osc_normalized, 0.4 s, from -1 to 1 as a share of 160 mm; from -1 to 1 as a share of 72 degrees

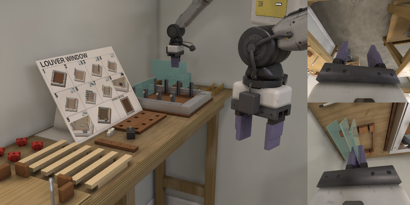R 230 -776 128, 0 0 -100, 56 83 -1, 4. L 266 401 200, 0 1 -100, -57 82 1, 52. Base. Camera 527 1003 453, -10 -95 -28, -99 10 0

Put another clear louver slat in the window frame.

[0.067, 0.133, 0.190, 0.002, -0.001, 0.133, 0.96, 0.000, 0.000, 0.000, 0.000, 0.000, 0.000, -0.11, 0.000, 0.000, 0.000]
